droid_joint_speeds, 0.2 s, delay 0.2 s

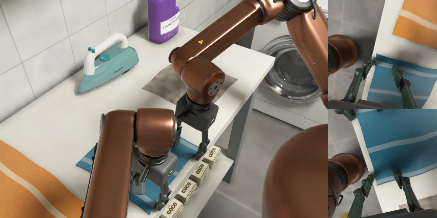R joints 150 47 -107 103 -54 71 -16, 519 31 24, 10 0 -99, 99 0 10, 67. L joints 147 86 -109 118 -65 83 145, 519 222 25, 11 0 -99, 99 0 11, 66. Torso joints 121. Camera 245 549 727, 41 -60 -69, -82 -57 0

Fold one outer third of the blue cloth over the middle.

[-0.06, -0.01, 0.00, -0.16, -0.01, 0.06, -0.13, 0.52, -0.06, -0.08, 0.01, -0.18, 0.00, 0.00, -0.11, 0.52, -0.001]
